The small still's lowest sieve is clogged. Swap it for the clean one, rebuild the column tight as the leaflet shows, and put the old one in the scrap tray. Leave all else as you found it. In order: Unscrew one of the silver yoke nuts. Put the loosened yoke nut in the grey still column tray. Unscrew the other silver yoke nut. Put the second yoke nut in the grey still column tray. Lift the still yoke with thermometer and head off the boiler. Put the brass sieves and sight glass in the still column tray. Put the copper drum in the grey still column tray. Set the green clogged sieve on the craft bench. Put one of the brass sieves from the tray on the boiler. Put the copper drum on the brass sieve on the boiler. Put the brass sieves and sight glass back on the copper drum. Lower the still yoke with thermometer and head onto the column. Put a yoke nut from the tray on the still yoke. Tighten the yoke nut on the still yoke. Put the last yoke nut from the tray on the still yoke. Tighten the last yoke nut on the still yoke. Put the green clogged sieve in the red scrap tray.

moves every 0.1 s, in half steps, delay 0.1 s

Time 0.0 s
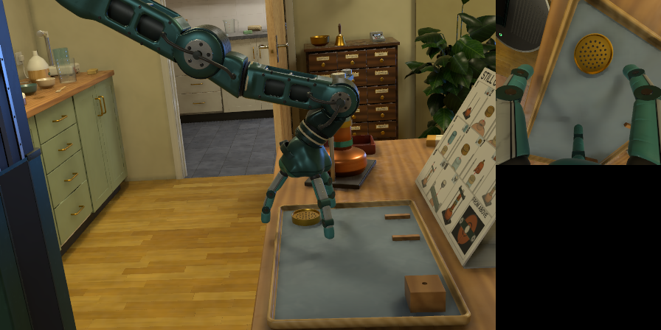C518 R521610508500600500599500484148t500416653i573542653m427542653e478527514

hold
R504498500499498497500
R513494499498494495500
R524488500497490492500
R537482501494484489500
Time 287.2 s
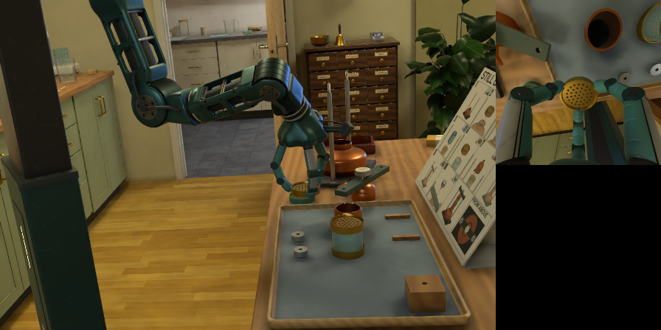C518 R522596527501600500424500434053t500466652i531518652m471517652e450554542

R520416553502508501500
R523416561501508503500
R525416562499510502500
R525418562500510500500
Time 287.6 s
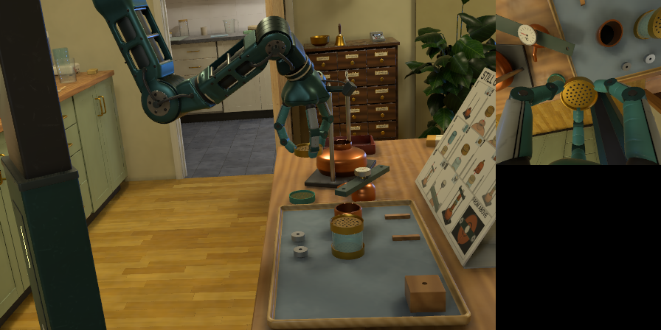C518 R526578538500600500421500439052t500466652i531518652m471517652e458551544

R525420562500508500500
R524418559502508501500
R524418559502508501500
R525424562500508500500i473483487m526486488
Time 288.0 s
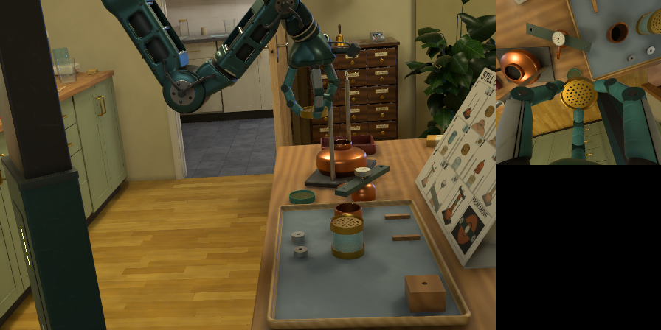C518 R531561550500600500417500445052t500466652i531518652m471517652e469546547

R526434569500508500500i473483487m526486488
R530452575500502500500i473483487m526486488
R534470581500496500500i473483487m526486488
R538484587500492500500i473483487m526486488
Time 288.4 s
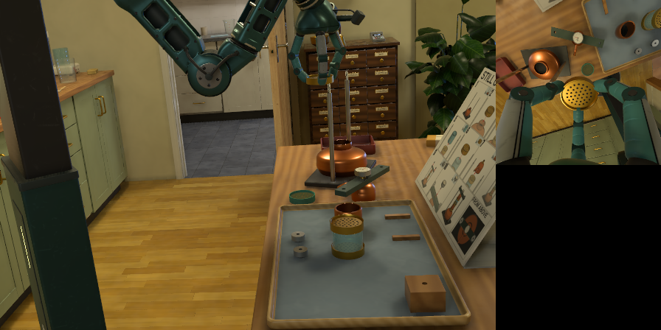C518 R537549565500600500415500447052t500466652i531518652m471517652e480540555

R540492592501492498500i473483487m526486488
R540498592501492498500i473482487m526486488
R539508590501492498500i473482487m526486488
R532526571501494498500i473482487m526486488
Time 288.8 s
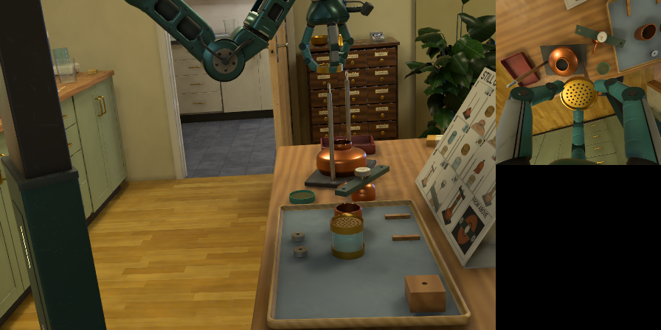C518 R546548586500600500419500442052t500466652i531518652m471517652e485535565

R524548550501496498500i473482487m526486488
R513574525i473482487m526486488
R504592511i473482487m526486488
R498602499i473482487m526486488
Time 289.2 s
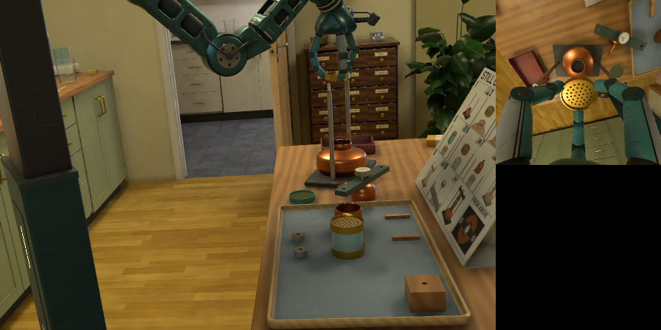C518 R550559594500600499420500440052t500466652i531518652m471517652e481537567

R500604496i473482487m526487488
R500598496i473482487m526487488
R498588499i473482487m526487488
R499570497i473482487m526487488
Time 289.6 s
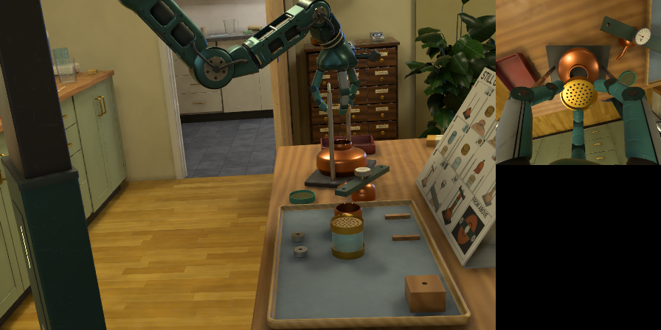C518 R550580593500600500420500440052t500466652i531518652m471517652e475542565

R499554497i473482487m526487488
R502536496i473482487m526487488
R501524498i473482487m526487488
R503510499i473482487m526487488
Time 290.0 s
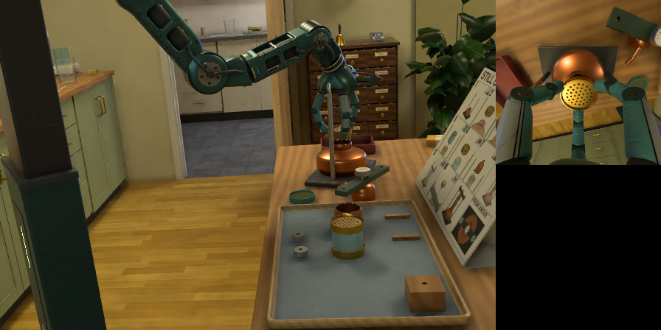C518 R550591593500600500420500441052t500466652i531518652m471517652e473543564

R500504500i473482487m526487488
Ri473482487m526487488
Ri473481487m526487488
Ri473481487m526487488
R500498500i473481487m526487488
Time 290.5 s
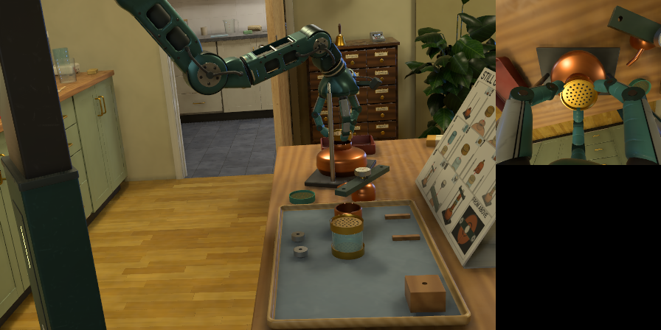C518 R550591593501600500420500441052t500466652i531518652m471517652e473543564

Ri473481487m526487488
Ri473481487m526487488
Ri473481487m526487488
R499502502i473481487m526487488
R499504502i473481487m526487488
R499508502i473481487m526487488
R499508502i473481487m526487488
R499506502i473481487m526487489
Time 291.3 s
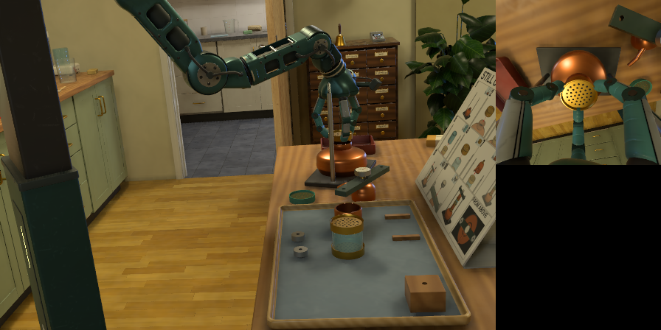C518 R550593593501600500420500441052t500466652i531518652m471517652e473544564

R501504503i473481487m526487489
Ri473481487m526487489
R500500500i473481487m526487489
Ri473481487m526487489
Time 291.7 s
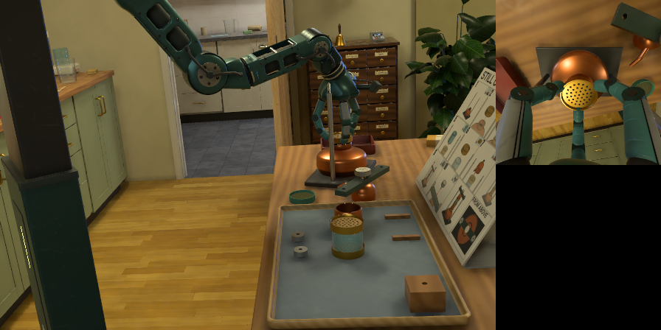C518 R550594594501600500420500441052t500466652i531518652m471517652e473543565

Ri473481487m526487489
Ri473481487m526487489
Ri473480487m525487489
Ri473480487m525488489
R500500500i473480487m525488489
R501502498i473480487m525488489
R499504497i473480487m525488489
Ri473480487m525488489
R500504500i473480487m525488489
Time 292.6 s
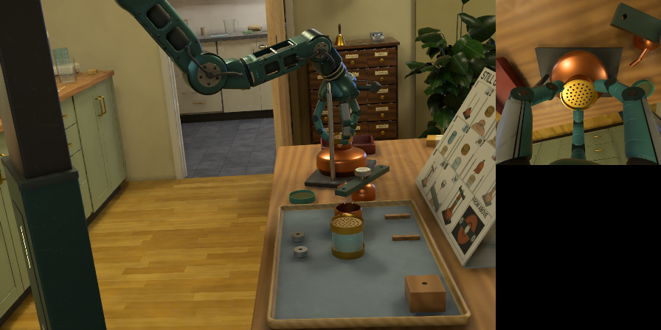C518 R550594593501600500420500441052t500466652i531518652m471517652e472544564

R500504500i473480487m525488489
R500504500i473480487m525488489
R500504500t501522492i473480487m525488489
R500504500i473480486m525488489
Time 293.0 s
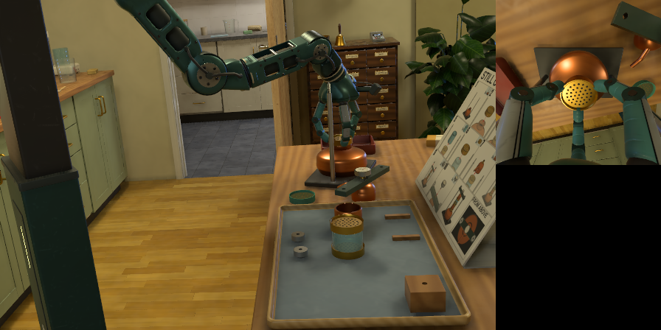C518 R550595593501600500420500441052t500466652i531518652m471517652e472544564

R500504500i473480486m525488489
R500504500i473480486m525488489
R500504500i473480486m525488489
Ri474480487m525488489
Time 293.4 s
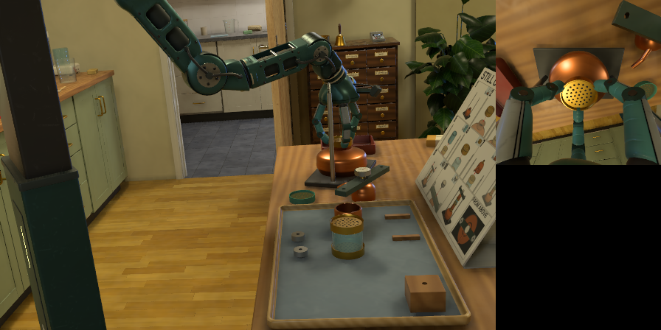C518 R550596593501600500420501441052t500466652i531518652m471517652e472544564

Ri474480487m525488489
Ri474480487m525488489
Ri474480487m525488489
Ri474480487m525488489
Ri474480487m525488489
Ri474480487m525488490
R500504500i474480487m525488490
R500506500i474480487m525488490
Ri474480487m525488489
R500508500i474480487m525488489
Ri474480487m524488490
Ri474480488m524488490
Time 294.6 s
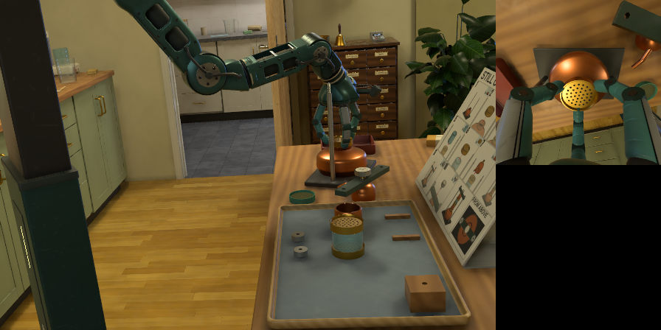C518 R550596593501600500420501441052t500466652i531518652m471517652e472544564

Ri474480487m524488489
Ri474480487m524488490
Rt501517494i480485491m519491493
R498504499t500506498i493494498m507497498
R498502499t500499500i500500501m499500500
Rt500499500i501501500
Rt500499500i501501500m499501500
Rt500498500i501501500m498501500
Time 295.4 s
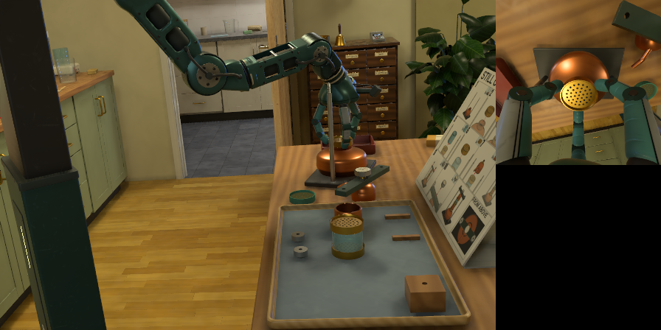C518 R550596593501600500420501441057t500463652i533519652m469518652e472544564

R500500500t500494500i504503500m495503500
R500496500t500491500i506504500m493504500
R500490500t500493500i505503500
R500480500t500497500i502501500
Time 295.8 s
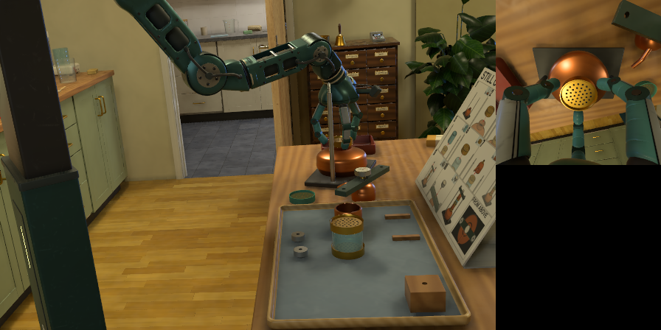C518 R550595593501600500420500441072t500455652i538522652m463521652e472544564

R500474500
R500470500
R500470500
R502476501
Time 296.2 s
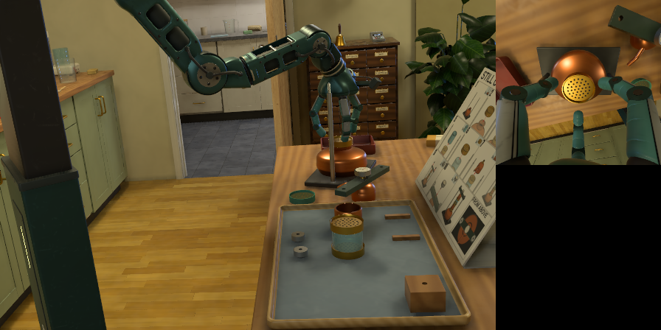C518 R550589593501600500420501441072t500455652i538522652m462522652e473543564

R500484500
hold
R500498500
hold
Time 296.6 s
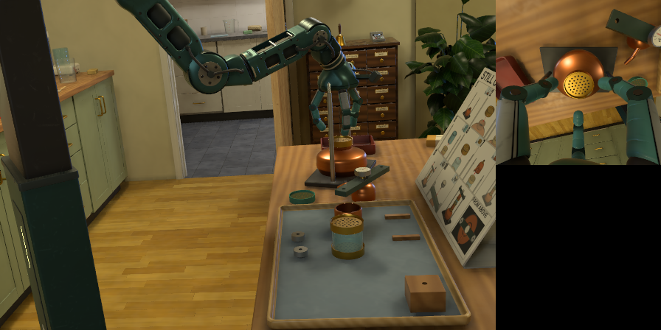C518 R550588593501600500420501441072t500455652i538522652m462522652e473543565

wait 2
R500486500t500502500i497499500m502499500
R500470500t500509499i488493498m511494498
R500448500t500502500i497498500m503498500
R500432500i501501501m499501501
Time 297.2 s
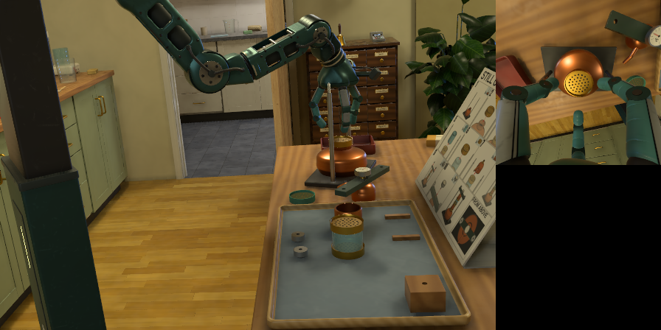C518 R550584593501600500420500441060t500460652i533519652m467519651e474542565

R500412500i505503501
R498402499
R498396499
R497398497
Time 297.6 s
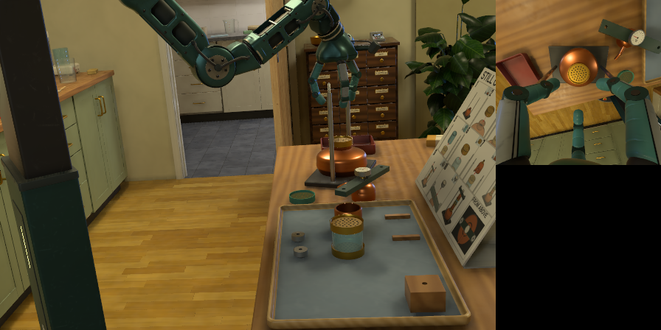C518 R550565593501600500420501441067t500458652i536521653m464521653e480538567

R497412481
R498434460
R497462433
R495482414
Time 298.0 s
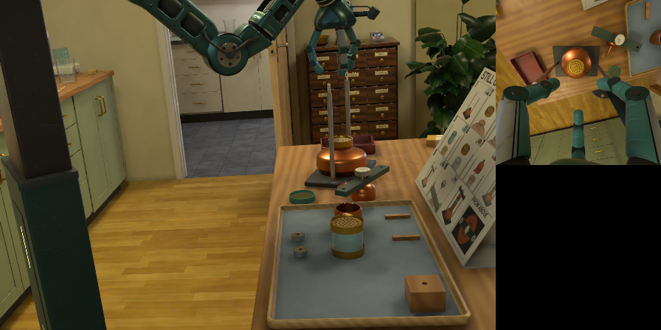C518 R549548586501600500420501441068t500458652i536521653m464521653e486534564

R494494401
R496500397499498502500
R494510396
R492520400499498502500
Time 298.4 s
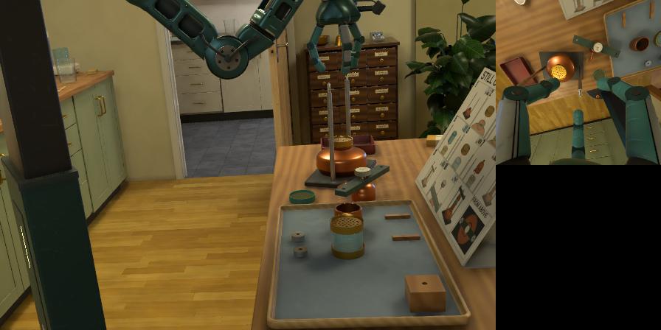C518 R548547567501600500420500440068t500458652i536521653m464521653e485535553

R492536406500494500500
R490550414500488500500
R489562418500486500500
R488568420500486500500
